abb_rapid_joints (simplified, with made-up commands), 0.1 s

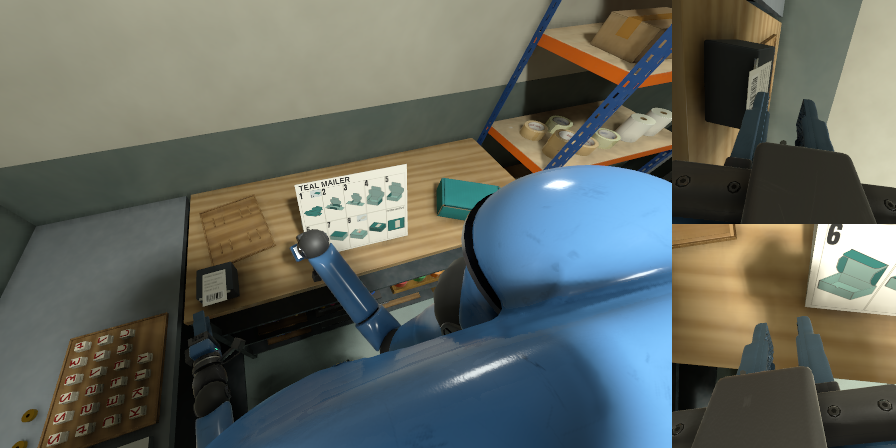R joints -10 -3 114 -5 -82 10, 513 -158 147, 49 0 -87, 0 -100 1, 24. L joints -3 -26 101 3 6 84, 467 198 126, 99 -4 -16, 16 -6 99, 28. Torso joints 822. Base. Camera 93 -37 879, 51 -30 -81, -51 -86 0
T_ROB_R: MoveAbsJ [-10.3,-2.8,113.9,-5.3,-82.2,9.5], v10, fine, tool0;
T_ROB_R: g_MoveTo 24.3;
T_ROB_L: MoveAbsJ [-2.8,-26.4,100.7,3.4,6.2,83.8], v10, fine, tool0;
T_ROB_L: g_MoveTo 27.7;
Set_torso [822.1];
Set_base [0.0,0.0,0.0];

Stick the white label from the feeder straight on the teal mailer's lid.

T_ROB_R: MoveAbsJ [-10.3,-2.9,113.4,-5.3,-81.7,9.6], v40, fine, tool0;
T_ROB_L: MoveAbsJ [-0.2,-23.3,93.0,-23.9,14.0,110.6], v1500, fine, tool0;
Set_base [0.0,-0.2,0.0];
